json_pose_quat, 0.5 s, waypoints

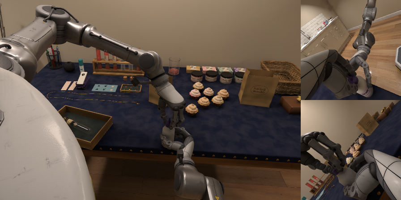R 566 211 55, 4 100 -9, 100 -4 0, 36, tips 14 23 134, 25 75 135, 7 76 135, -10 77 131. L 566 206 107, 0 -5 -100, -10 99 -5, 17, tips 15 -28 134, 26 -62 135, 7 -62 135, -11 -47 60. Camera 78 -228 631, 56 62 -55, 75 -66 2
{"right": {"position": [0.566, 0.211, 0.055], "rotation": [0.469, -0.531, -0.511, -0.487], "gripper": 0.036, "thumb": [0.014, 0.023, 0.134], "index": [0.025, 0.075, 0.135], "middle": [0.007, 0.076, 0.135], "ring": [-0.010, 0.077, 0.131]}, "left": {"position": [0.566, 0.206, 0.107], "rotation": [0.001, -0.048, 0.999, -0.025], "gripper": 0.017, "thumb": [0.015, -0.028, 0.134], "index": [0.026, -0.062, 0.135], "middle": [0.007, -0.062, 0.135], "ring": [-0.011, -0.047, 0.060]}}

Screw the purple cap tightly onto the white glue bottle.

{"right": {"position": [0.567, 0.211, 0.056], "rotation": [0.470, -0.530, -0.511, -0.486], "gripper": 0.021, "thumb": [0.013, 0.055, 0.124], "index": [0.024, 0.059, 0.131], "middle": [0.006, 0.068, 0.133], "ring": [-0.010, 0.072, 0.130]}, "left": {"position": [0.565, 0.206, 0.107], "rotation": [-0.005, 0.038, 0.999, -0.026], "gripper": 0.003, "thumb": [0.017, -0.059, 0.123], "index": [0.023, -0.046, 0.128], "middle": [0.006, -0.047, 0.127]}}
